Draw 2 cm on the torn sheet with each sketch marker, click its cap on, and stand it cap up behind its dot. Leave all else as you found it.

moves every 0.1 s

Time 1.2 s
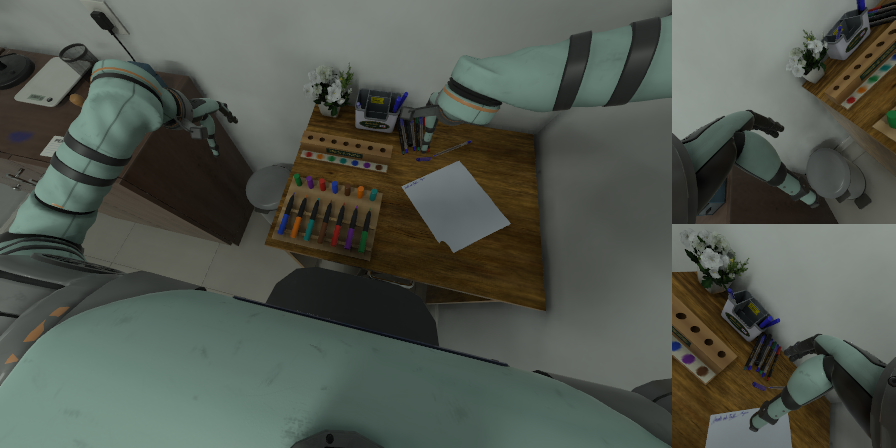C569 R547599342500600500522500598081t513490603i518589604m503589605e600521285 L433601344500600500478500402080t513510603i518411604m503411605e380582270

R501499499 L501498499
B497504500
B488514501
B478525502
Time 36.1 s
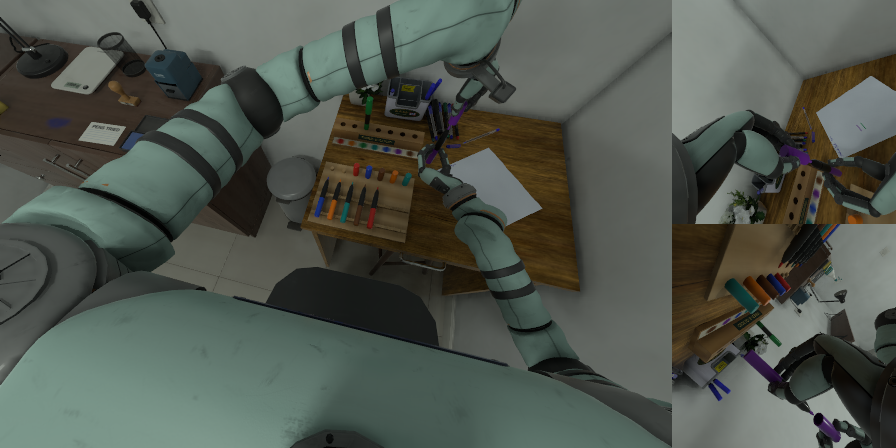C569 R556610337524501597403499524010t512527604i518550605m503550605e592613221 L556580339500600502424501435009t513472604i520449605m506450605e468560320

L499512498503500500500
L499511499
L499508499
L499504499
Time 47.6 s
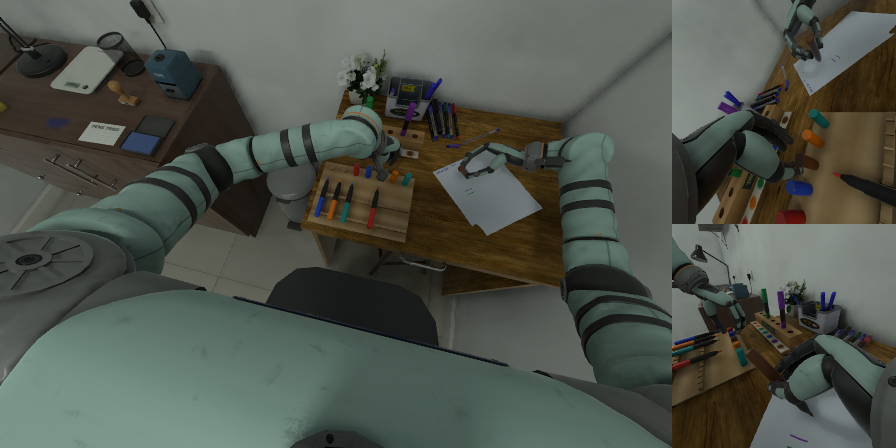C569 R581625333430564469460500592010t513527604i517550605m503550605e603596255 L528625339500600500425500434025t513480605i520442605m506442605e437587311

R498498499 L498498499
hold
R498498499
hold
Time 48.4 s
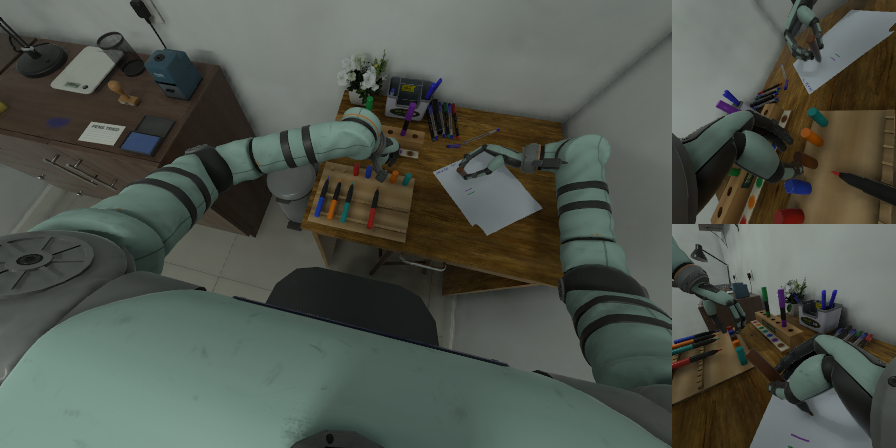C569 R580627333430564469460500592010t513527604i517550605m503550605e603596255 L528627339500600500425500434025t513480605i520442605m506442605e437588311

R497504498 L499510499
R496503497 L499510499
R495502497 L499510499
R494501497 L500508499
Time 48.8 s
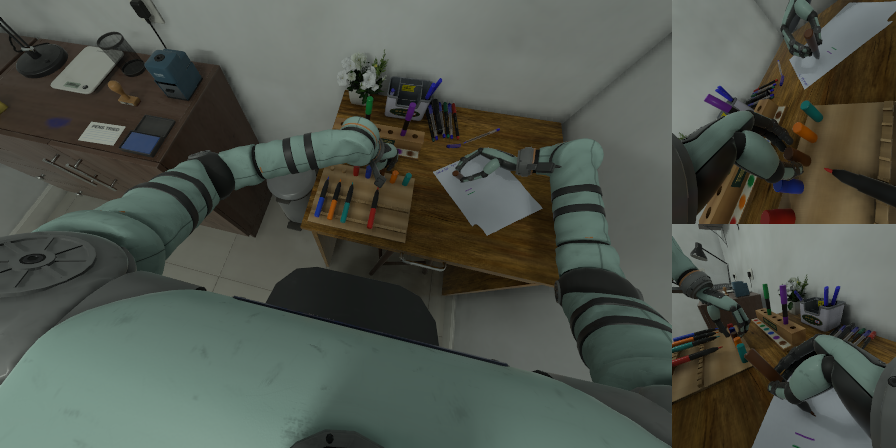C569 R579629332430564469460500592010t513527604i517550605m503550605e602598254 L528632339500600500425500434025t513480605i520442605m506442605e437590309

R493499496 L500505500
R492498496
R491498496 L499499499
R491499495
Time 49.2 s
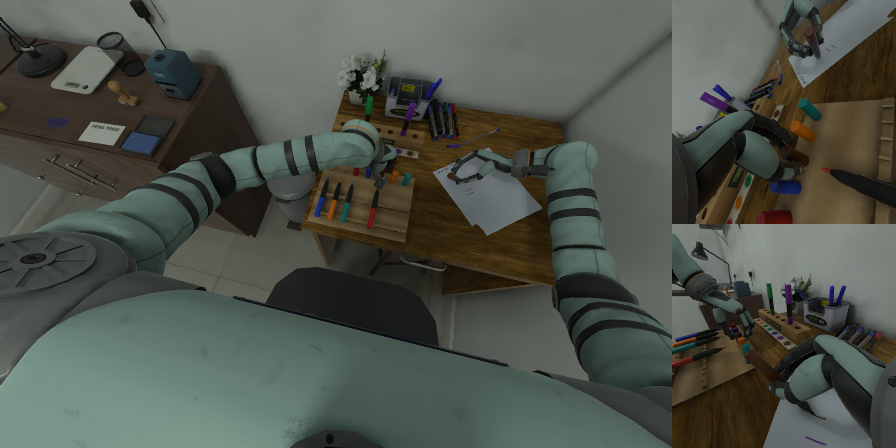C569 R576629331430565470460500592010t513527604i517550605m503550605e601599252 L528633339500600500425500434025t513480605i520442605m506442605e437590309

R492498496 L499498499500500501500
R495495498
R498492498
R499487499
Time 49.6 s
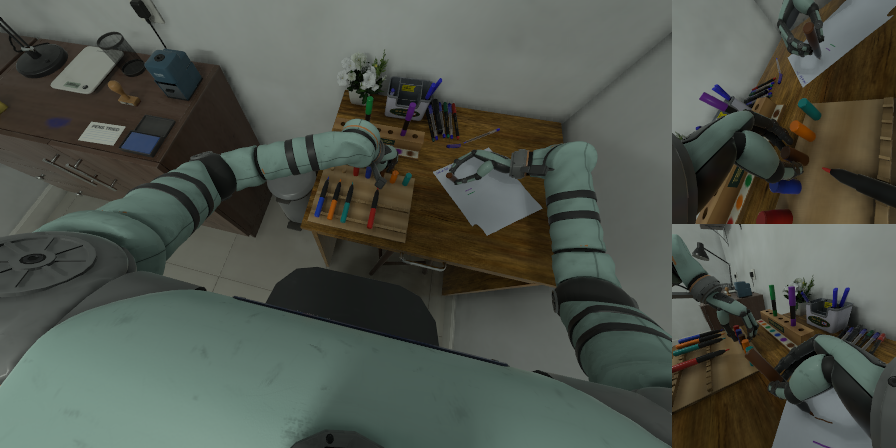C569 R574627330430565469460500592010t513527604i517550605m503550605e602600251 L528633339499600500425499434025t513480605i520442605m506442605e438590309

R499485499
R499490499
hold
hold
hold
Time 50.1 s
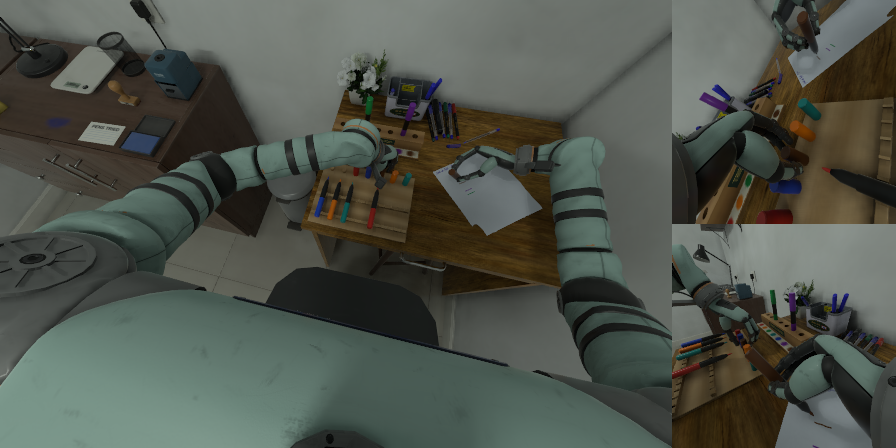C569 R574624330430565469460500592010t513527604i517550605m503550605e603599251 L528633339499600500425499434025t513480605i520442605m506442605e438590309

R498496500503499497500 Lt500493500i500504501m500505500
R497493500507498494500
R494490500512498490500 Lt500493500i500505500m500505500
R492488500518497485500 Lt500494500i500507500m500505500
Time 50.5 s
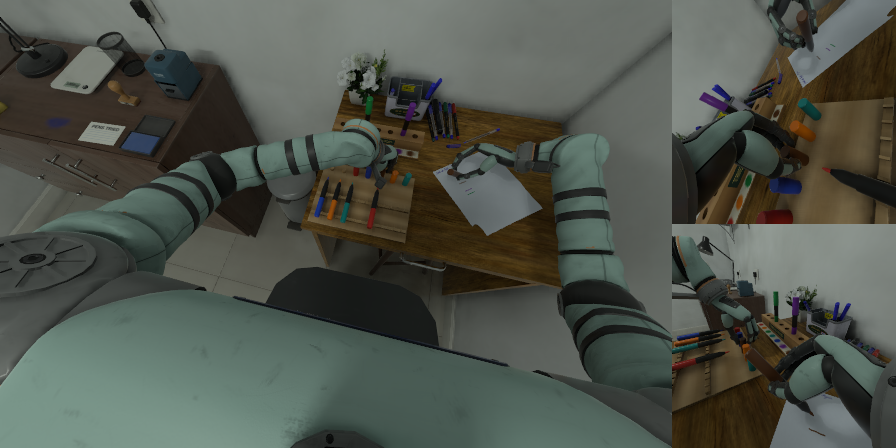C569 R573622330437573475458494590010t513527604i517550605m503550605e603600249 L528633339499600500425499434015t513474605i520446606m506446605e438590309

R489485500523495481500e494509490 Lt500494500i500507500m500505500
R488483500526494478500e491511490 Lt500499500i499506500m500505500
R488483500527495477500e490512489 L499496499t500495498i499502499m500502499
R487484500528494478500e488513489 L499494499t501489496i499503498m499503498
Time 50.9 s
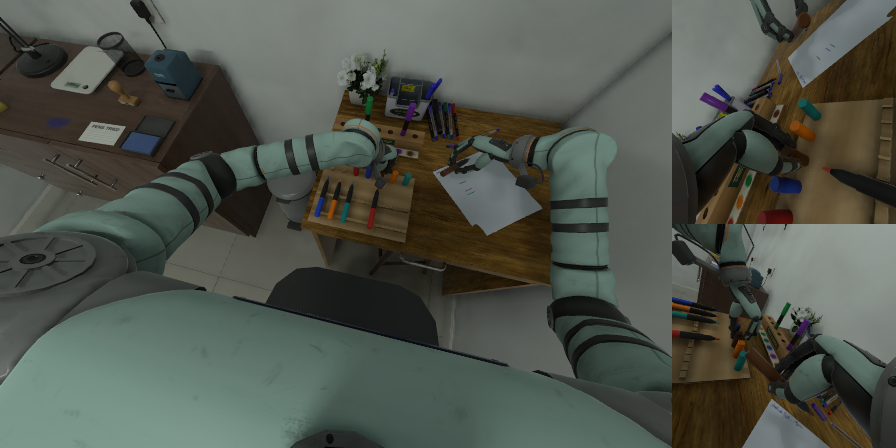C569 R570617332462592500448478582010t513527604i517550605m503550605e600604244 L528633339499600500425499434011t512474606i521450606m506450606e438590309

R487485500528494478500e485514488 L499489499t502484494i499504497m499504497
R487488500528495477500e482515487 L499484499
R488491500527495477500e479515485 L500477499t501487496i498507498m500506498
R488494500527494477500 L502469499t501489497
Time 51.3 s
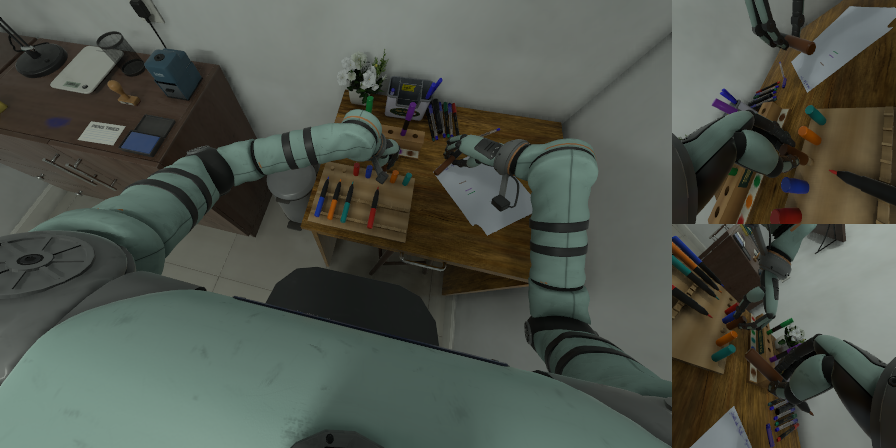C569 R565611334497590543429468563010t513527604i517550605m503550605e592611237 L528626339499600500425499434009t513470604i520448605m505448605e438588311

R488497500528494477500 L503460499
R488500500528495477500 L505453499
R489501500528495476500 L506446499
R490501501528494476500 L507442499500500500500
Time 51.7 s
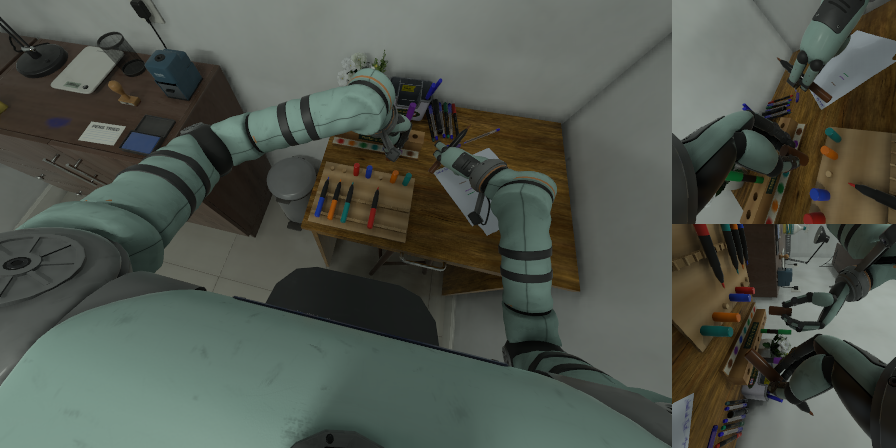C569 R562611335517566573416472546010t513527604i517550605m503550605e585616227 L530609339499600500425499434009t513471605i520449606m505449605e441578317

R490501501529494477500 L511443499
R490502501528495477500 L516447499
R492502501524495480500 L525458499
R494501501520496484500 L534469499
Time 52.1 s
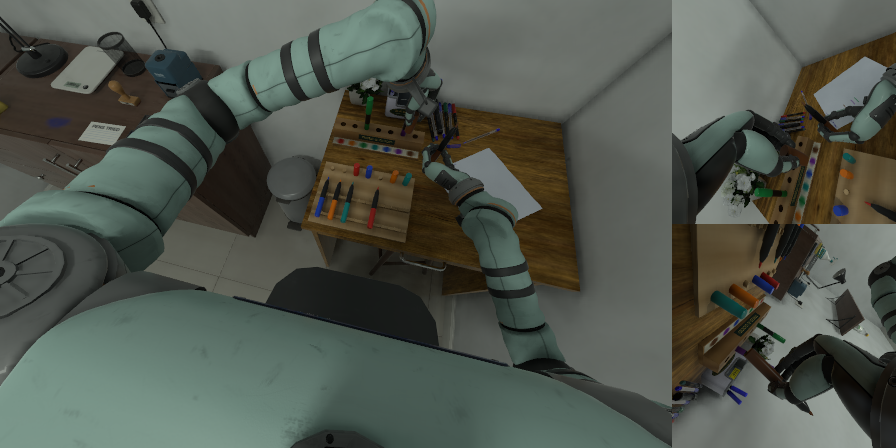C569 R557610337526518595404490528010t512527604i517550605m503550605e588615220 L538584339499600500425499434009t513471605i520449606m505449605e450564323

R496501501515497488500 L539481499
R497499501510498492500 L538490498
R498498500505499496500 L529495498
L519498498
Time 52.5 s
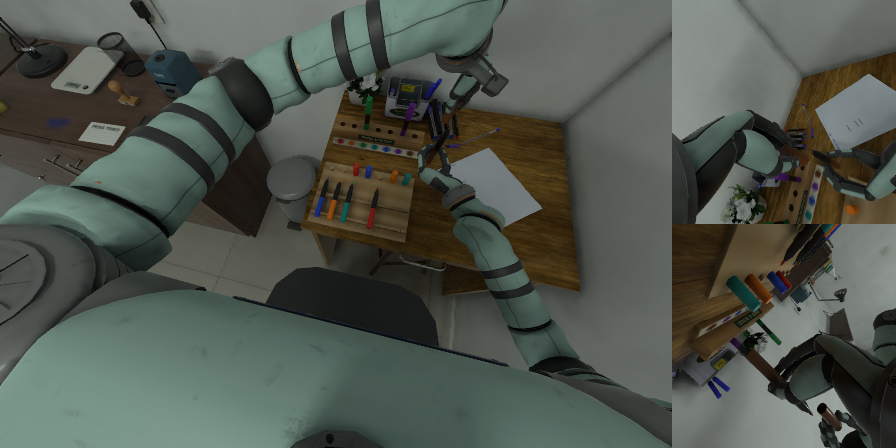C569 R556610338524498597403498524010t512527604i517550605m503550605e592613221 L553579339499600499425498434009t513471605i520449606m505449605e465557321

L508499499
hold
hold
L499499499t500487496i499507498
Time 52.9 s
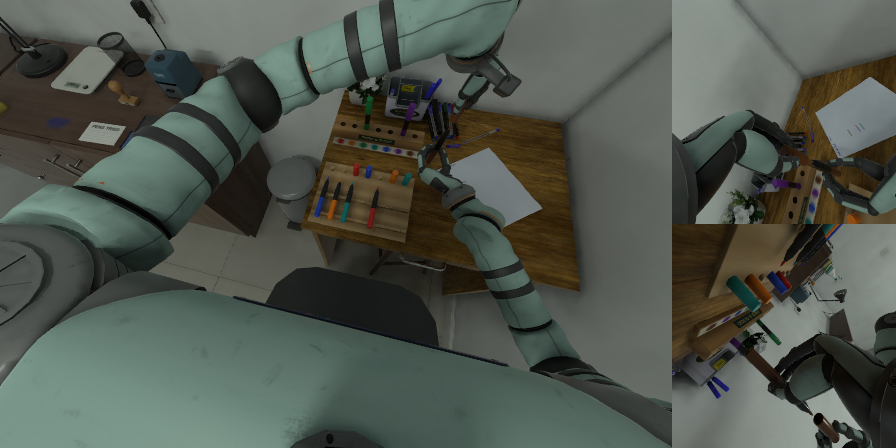C569 R556610338524498597403499524010t512527604i517550605m503550605e593613221 L556579339499600500425499434009t513471605i520449606m505449605e468557320

hold
L499501498501500499500
L499504497503500498500
L499508497
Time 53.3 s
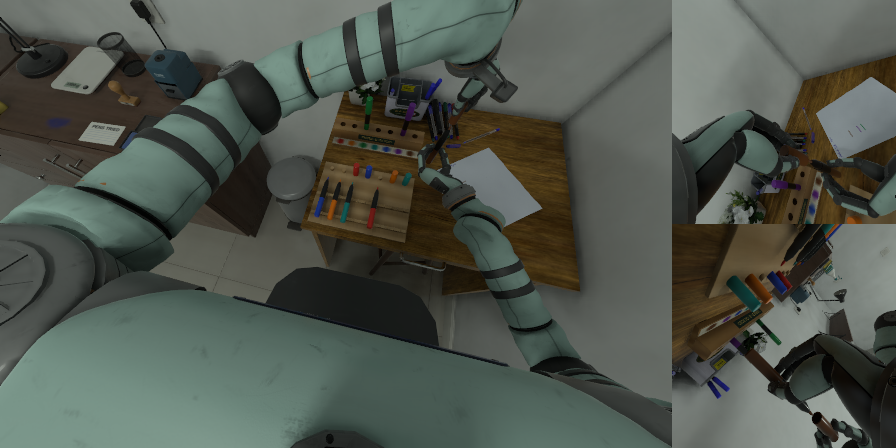C569 R556610338524499597403498524010t512527604i517550605m503550605e592613221 L556580338501600502425502434009t512471605i520450606m505449606e467559320

L499512498502500499500
L499512499
L499509499
hold
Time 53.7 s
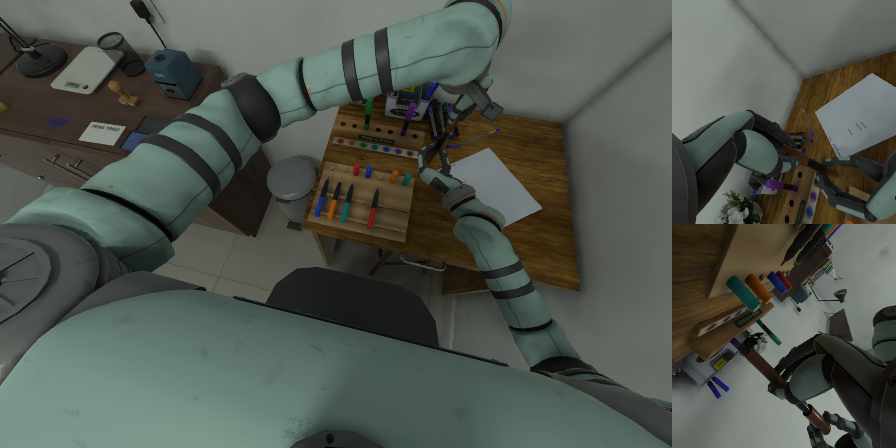C569 R556610338524499597403498524010t512527604i517550605m503550605e593613221 L557586338501600504425503434009t512471605i520450606m505449606e466562320

hold
hold
Rt500512497i500492497m500496499 L499502499t502486495m500507496
L499507499i499507497
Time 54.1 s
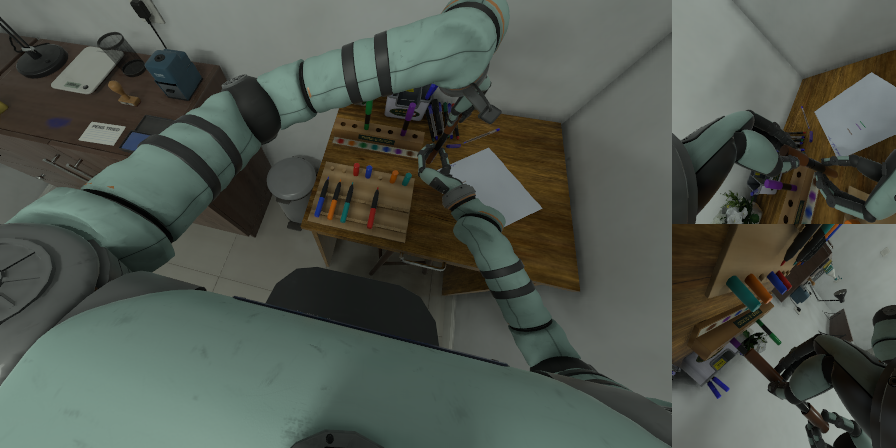C569 R556610338524499597403498524010t512527604i518550605m503550605e593613221 L557587338501600503425503434009t512471605i520450606m505449606e466563319

Rt501512496 L498510499
L498511500
L498509500
L499505499
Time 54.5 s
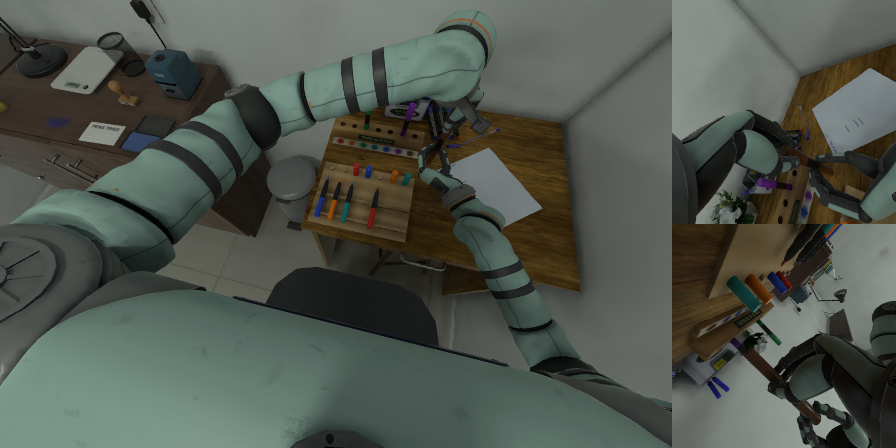C569 R556610338524499597403499524010t513527604i518550605m503550605e593613221 L556592338502600504425503434008t512471605i521450605m506449605e465566319

hold
hold
L498498499
L498496499
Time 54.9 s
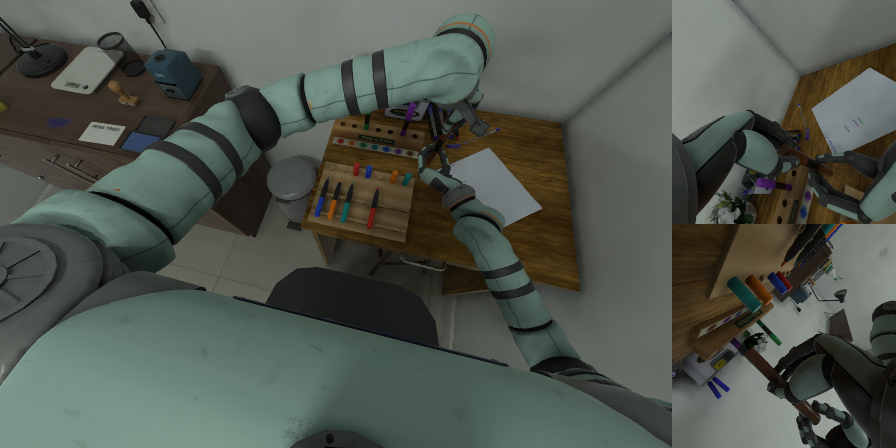C569 R556610338524499597403498524010t513527604i518550605m503550605e593613221 L556592338502600504425504434008t512471605i521450605m506449605e465566319

L499496499
hold
hold
hold
Rt500506498i500496499m500498499 Lt502489496i498506498m499505498
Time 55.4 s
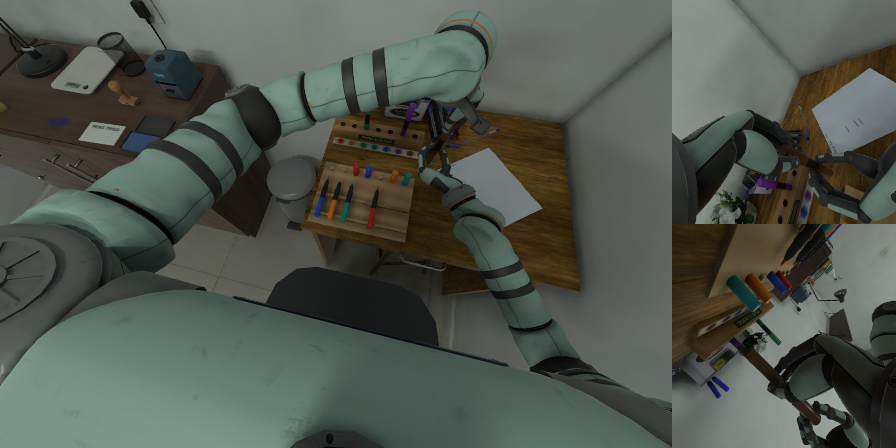C569 R556610338524499597403498524010t513527604i518550605m503550605e593613221 L557591338501600503425503434008t512471605i521450605m506449605e466565319

Rt501500500i500499500m500499500 Lt502490497i499505499
R499499498t500499500i500501500m500501500 Lt502492498i499504499m500504499
Rt500499500i500502500m500502500 Lt502493498m500503499
R498498498t500499500i500503500m500503500
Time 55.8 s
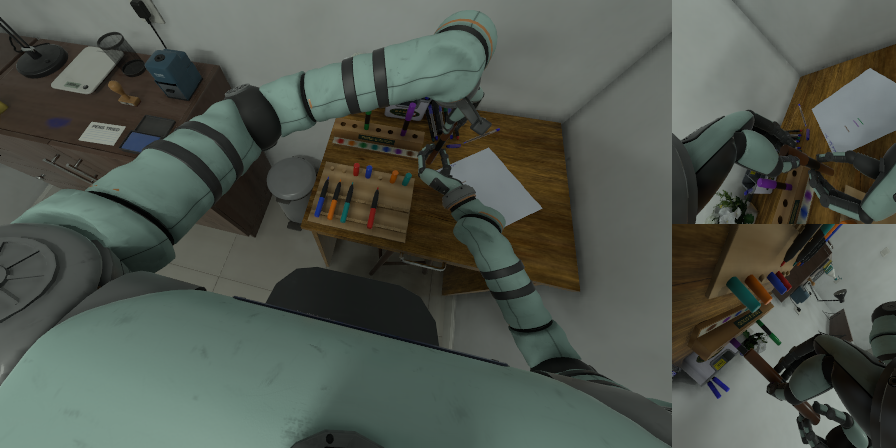C569 R556610337524499597403498524013t513525604i518551605m503551605e593613221 L557591338501600503425503434009t513471605i521449606m505449605e466565319

R498498498t500498500i500503500m500503500 Lt501494498i499504499
R498498497t500496500i500505500m500505500
R498499495 L498498501
R495499490498500500500 L496499505t500494499
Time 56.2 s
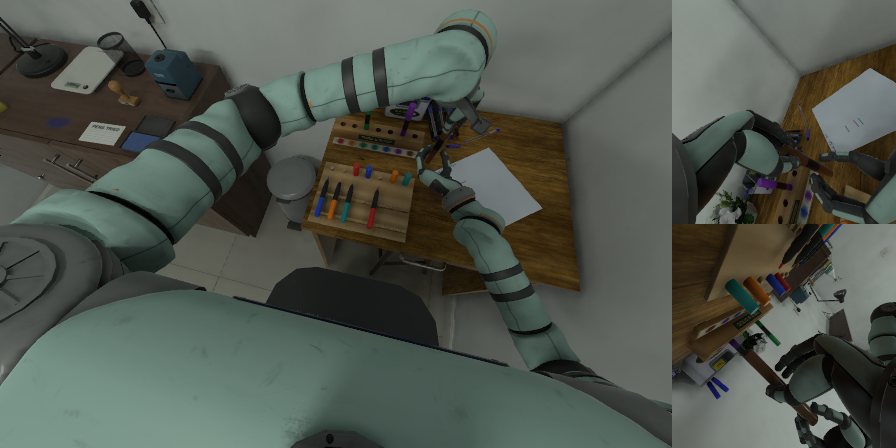C569 R555610336524499597403499524021t513522604i518556605m503556605e592613219 L556591338501600504425503434010t513471605i521449606m505449605e466565319

R491500485494499501500m500502500 L494500511501500499500i499503499m500502500
R487501482488499504500e484507487 L490502521502500498500
R483503481482498506500e477509490 L487504529502500496500
R479504483476498507500 L484505532503500494500
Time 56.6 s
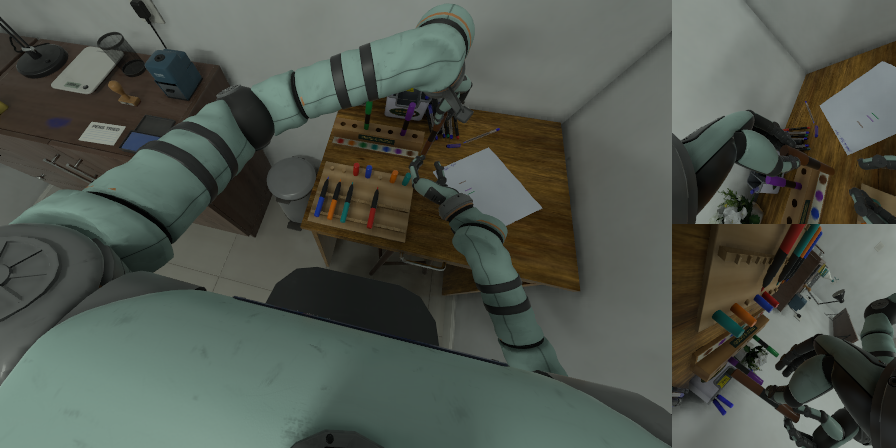C569 R550612329522517596403497523023t513521604i518557605m503558605e585616214 L553593348504600505425507435010t513471605i520449606m505448606e461567320

R477505486472497509500 L484506530505500492500t501495498m500503498
R477506488469497510500 L485508524507500489500
R476507488468497510500 L486509517508500488500
R476507488467497510500e495500534 L488508510508500489500
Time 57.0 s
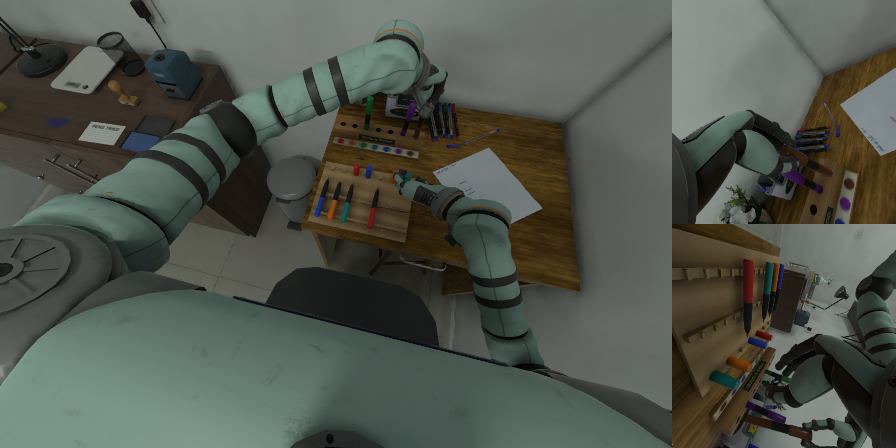C569 R542616323514555583402494521024t513521604i518557605m503558605e579618221 L548596358517598513426521436010t513472605i520449606m505449605e451573319

R476507489467497510500e497498538 L491507506507500490500
R476508489467497511500 L493506504505500492500
R477508490467497511500 L496504502503500495500
R479509491469497510500 L498501501502500497500
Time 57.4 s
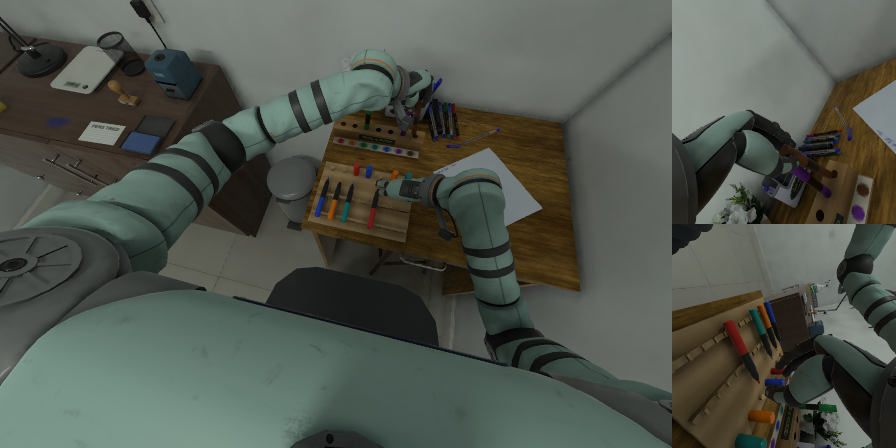C569 R531622317500588547403488521024t513521604i518557605m503558605e579616236 L545599361530593522430536438010t513472605i520449606m505449605e446579316

R480511491472497509500e500493527
R484512493477498507500e497495519
R488511494483499505500e498496513 Lt500495499m501502500
R493508496490499503500e498498507
